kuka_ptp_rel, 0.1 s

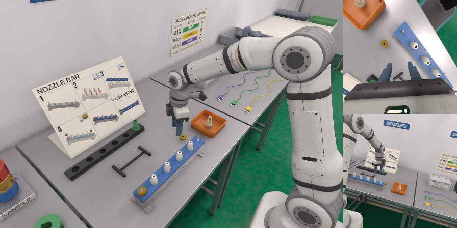R joints 8 20 106 0 54 -58, 546 -70 129, 0 1 -100, -76 65 0, 44. Torso joints 455. Base. Camera 205 504 716, 43 -66 -61, -82 -57 4

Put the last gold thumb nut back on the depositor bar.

PTP_REL {A1 1.90, A2 1.29, A3 -0.56, A4 -0.16, A5 -0.99, A6 -8.75}
